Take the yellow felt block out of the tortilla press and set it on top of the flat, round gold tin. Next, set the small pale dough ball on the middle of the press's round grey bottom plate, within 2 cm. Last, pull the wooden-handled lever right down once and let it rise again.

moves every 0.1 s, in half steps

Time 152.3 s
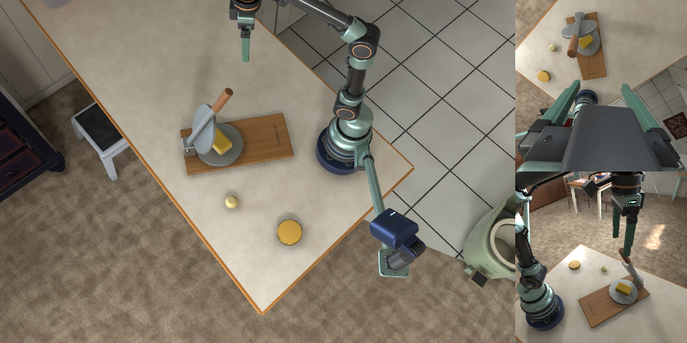C568 R501739434500600500505501600080

hold
R504516495501502502500
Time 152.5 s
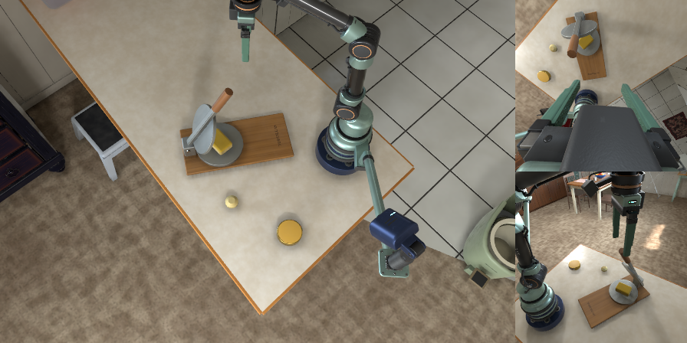C568 R501740434500600500505500600080

R507542486501506504500
R511568476501510509500
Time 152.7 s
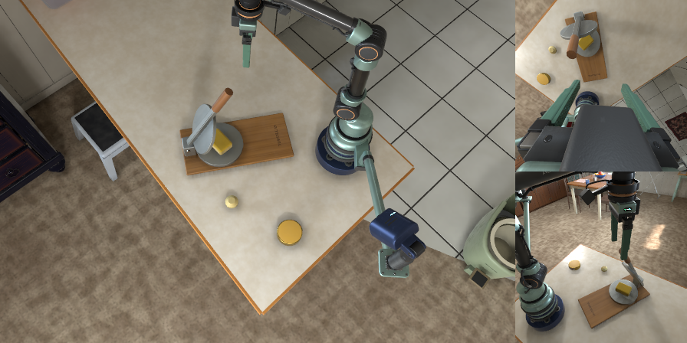C568 R502745432498600500508500600080

R516586470502512511500
R519596468502512513500
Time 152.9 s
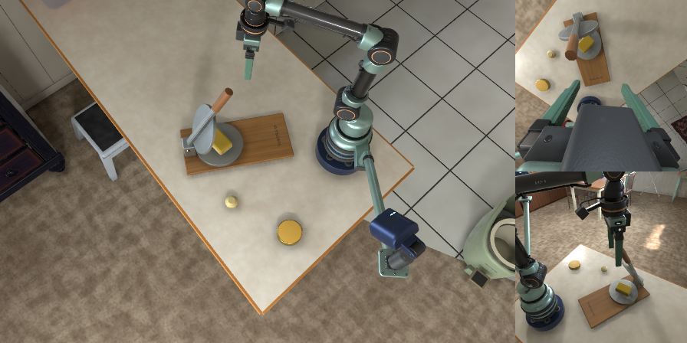C568 R504755429493600501513500599080

R517600472502512513500
R513602472501514512500
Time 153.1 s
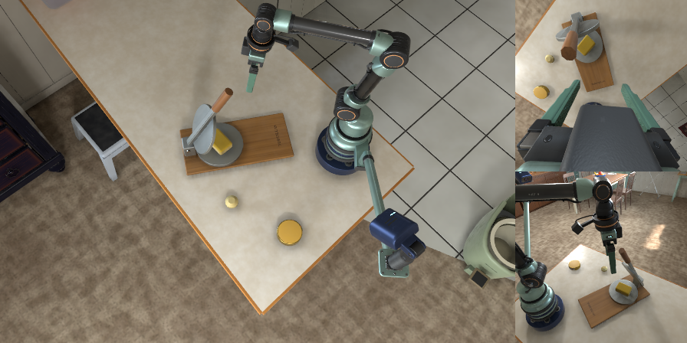C568 R505766426488599502517500599080

R507602471498514511500
R499602467498514511500
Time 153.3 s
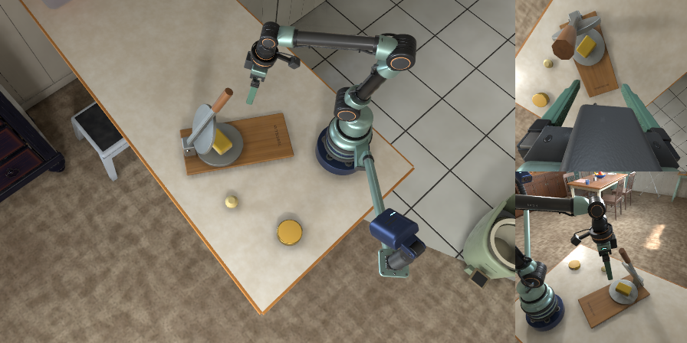C568 R506777423484599502522501597080

R491602465498514511500
R481602467495516511500
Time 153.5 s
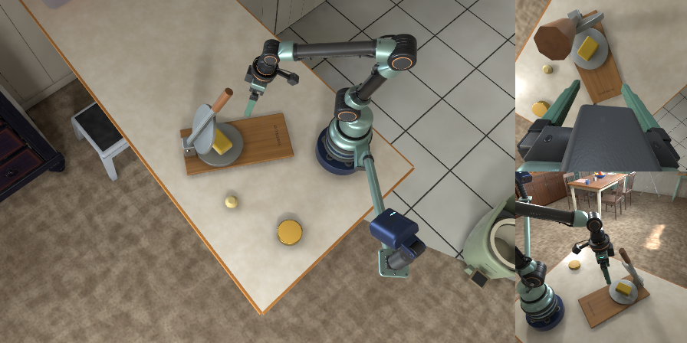C568 R504788420480598502527504596080

R472602468495516511500
R467602469494518509500
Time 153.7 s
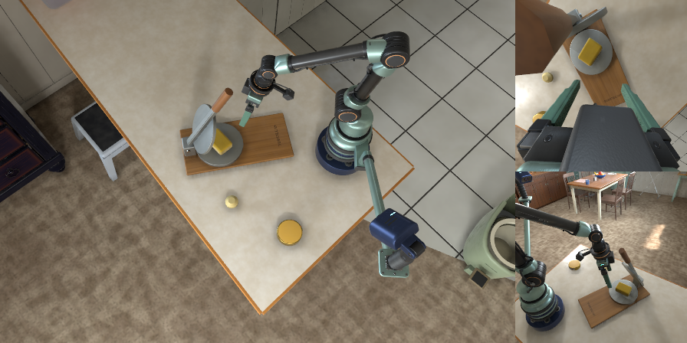C568 R502796418478597502532506595080

R467602472494518509500
R460600472493518507500
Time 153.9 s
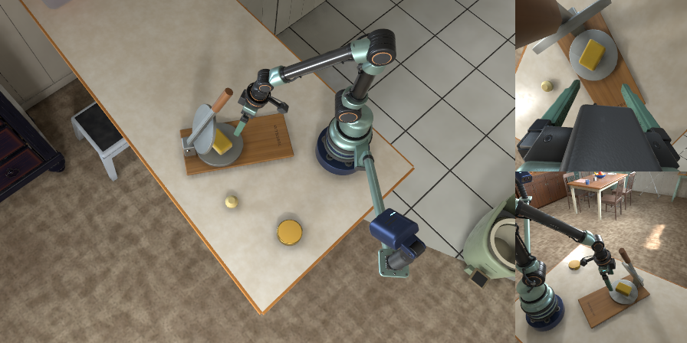C568 R498810414474597501540510591080

R451596470493520507500
R452582474493518507500
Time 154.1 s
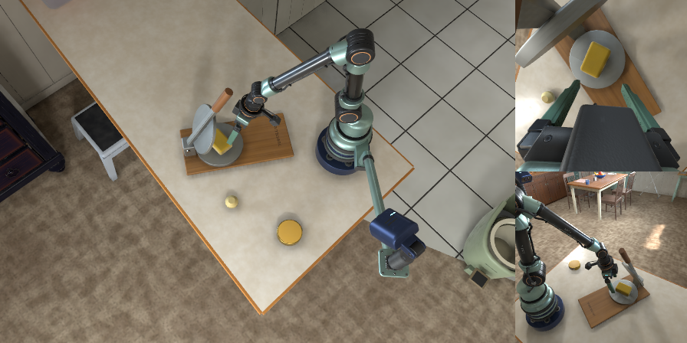C568 R493820411473596500546513588080

R460562479494514506500
R474536486495510503500
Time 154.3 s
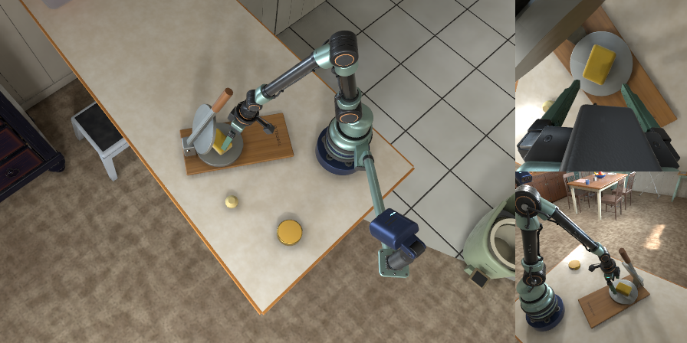C568 R489826410471596500550515585080

R488514493
hold
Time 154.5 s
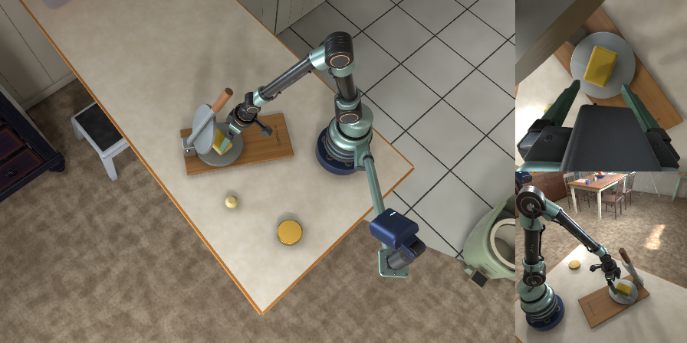C568 R488827409471596499551516585080

hold
R497502499
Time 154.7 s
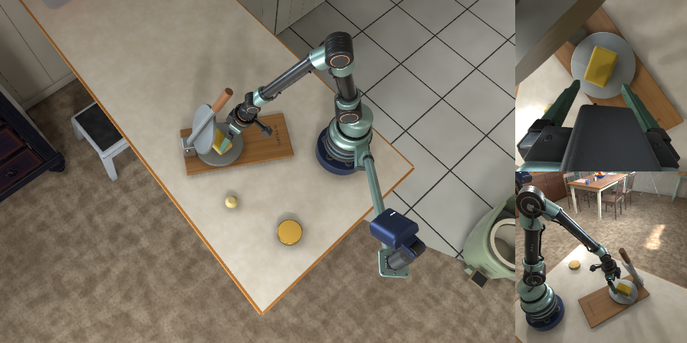C568 R488827409471596499551516585080

R482514502499502503500
R468526502499504503500
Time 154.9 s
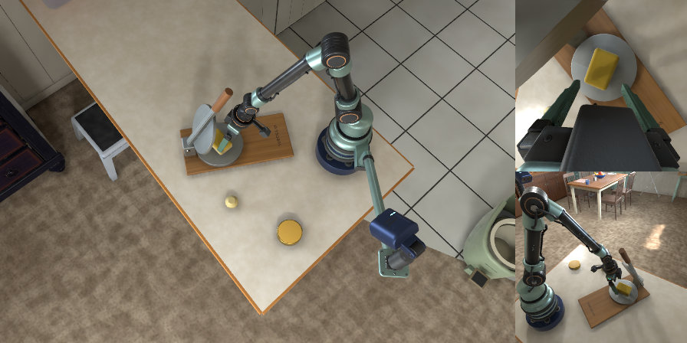C568 R486829409470595500551517584080

R463532503499504503500
R466532503499504503500
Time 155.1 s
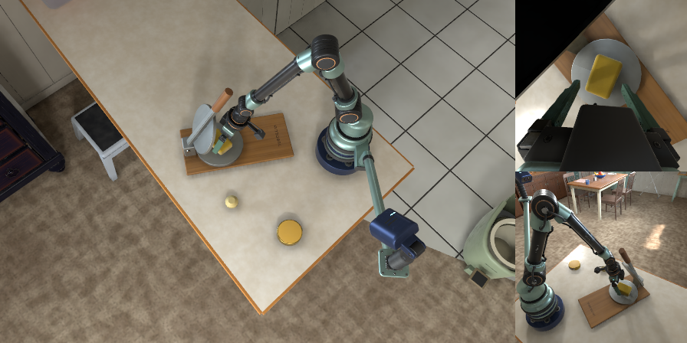C568 R482833410469595500552517583080

R478524503
R489516502
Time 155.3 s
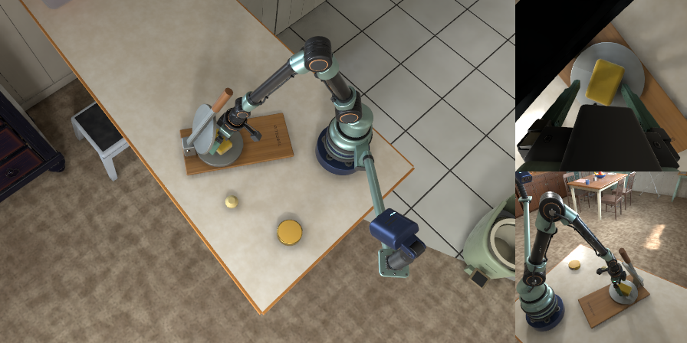C568 R480835410469595500553518583080

hold
hold
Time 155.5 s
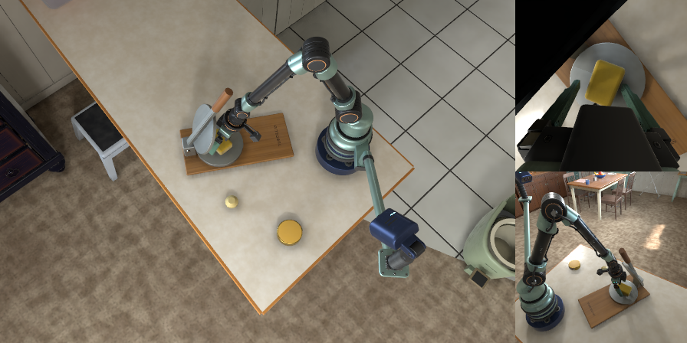C568 R479835410468595500553518583080

hold
R500500500500500500470
hold
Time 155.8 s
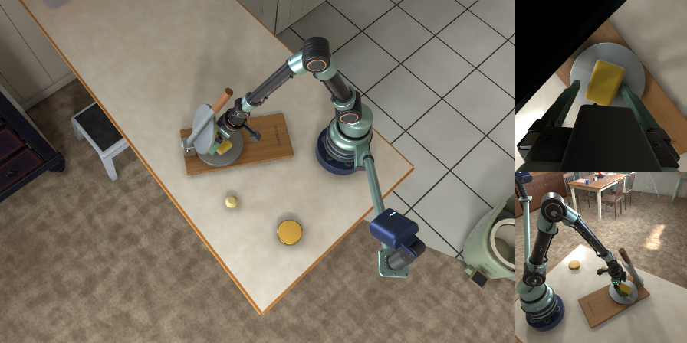C568 R479835410468595500553518583080

hold
hold
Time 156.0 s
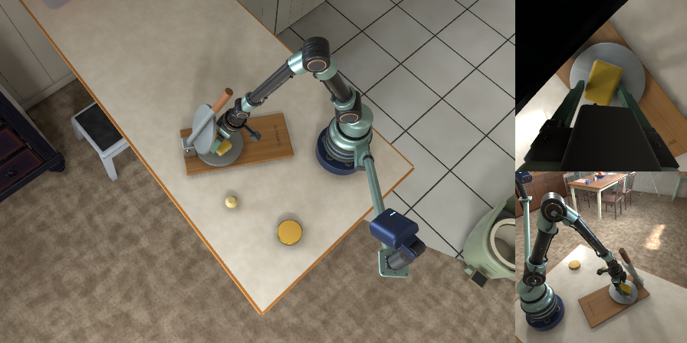C568 R479835410468595500553518583063

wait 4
R515482497
R531462492500496500500
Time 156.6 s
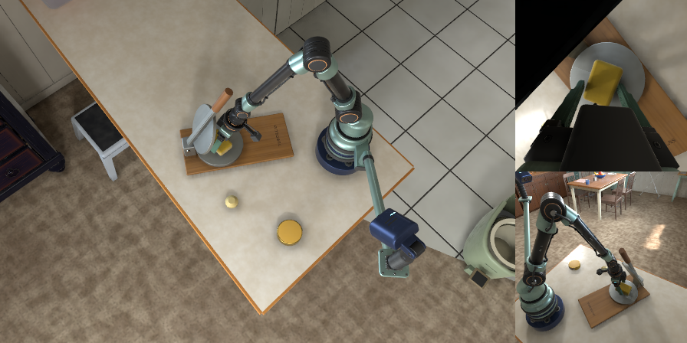C568 R481834410468595500553518583063

R544452473500492500500
R550456452500486500500
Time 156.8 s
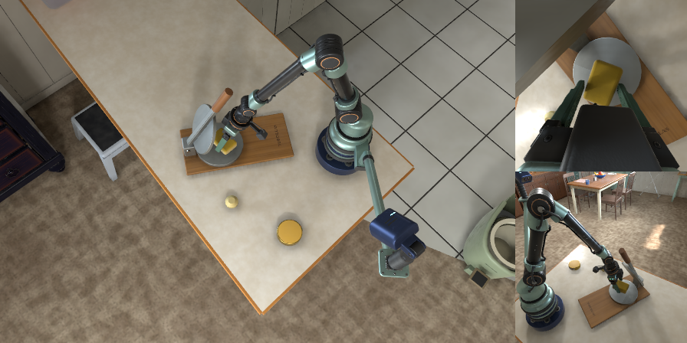C568 R484830409468595499551518584063

R549474429500478500500
R543494409499470498500
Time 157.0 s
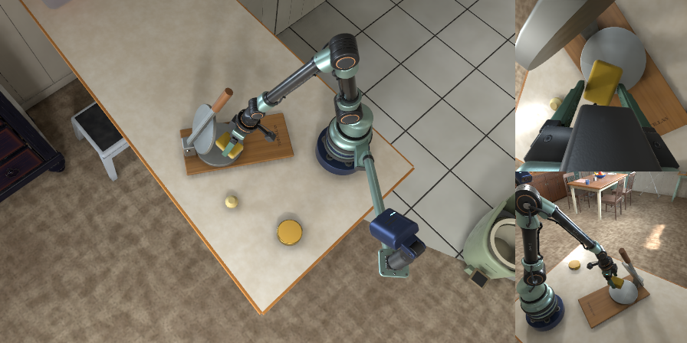C568 R490826401468595497544518588063

R546502400501468497500
R551502396499466498500
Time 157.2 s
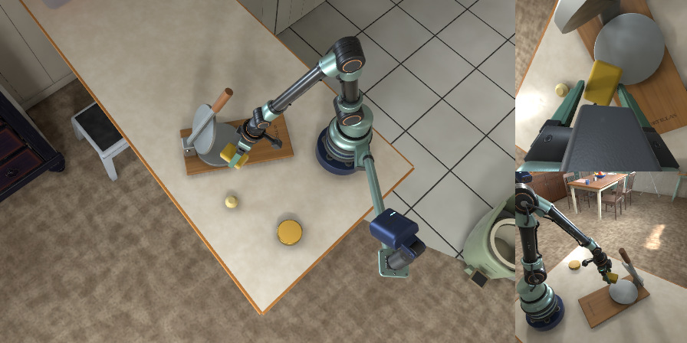C568 R495826391469595493534518593063

R554502397500466500500
R558504399500464500500
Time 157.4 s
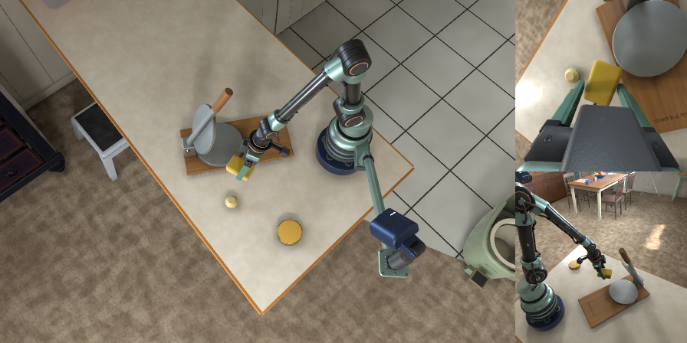C568 R500826381470595489522518596063

R562504401500464500500
R564504405500464500500
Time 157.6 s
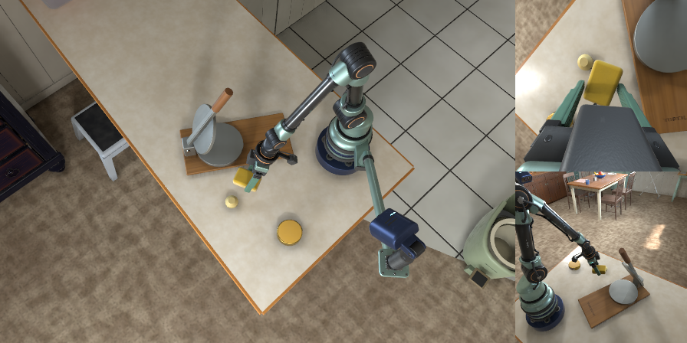C568 R506826372472595486509518598063

R573506408499464498500
R580506411499464498500
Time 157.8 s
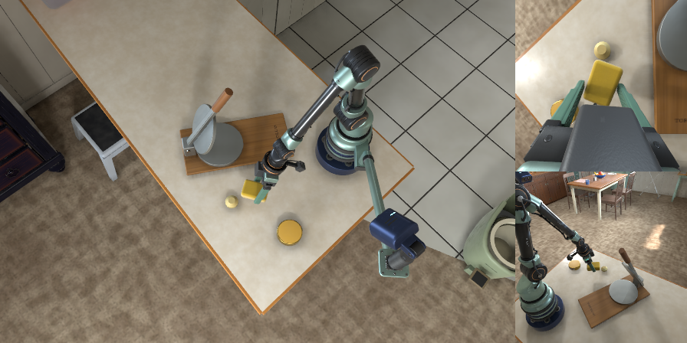C568 R510827365473595483500517598063

R582506414499464498500
R580504418499464498500
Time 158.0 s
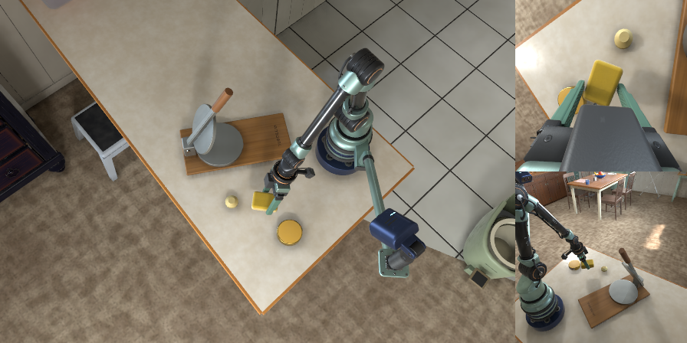C568 R520827355477595479484517597063

R582504424498464501500
R582502431498466501500
